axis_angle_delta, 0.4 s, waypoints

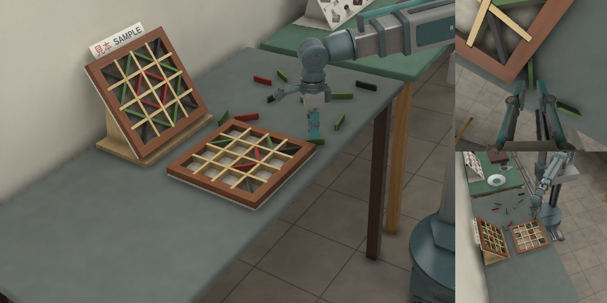R 420 -387 50, 0 0 -100, -77 -64 0, 20. Camera 1592 309 910, -63 -54 -56, -61 79 -9

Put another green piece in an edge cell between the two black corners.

position: 0.0 0.1 -2.8
